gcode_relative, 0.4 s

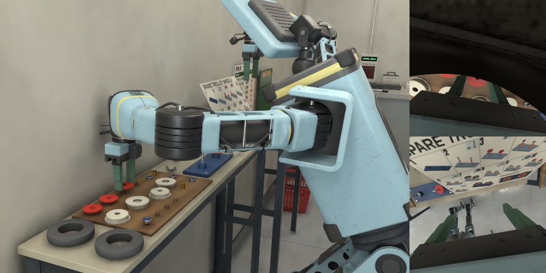R 366 -300 285, 0 0 -100, 0 -100 0, 110. L 537 325 31, 1 0 -100, 0 -100 0, 47. Base. Camera -41 1190 421, 36 -90 -24, -93 -38 2

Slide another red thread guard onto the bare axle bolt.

T2 G91 G1 X-26.8 Y-70.1 Z23.4 A-0.3 B0.2 C-8.0 S36.8
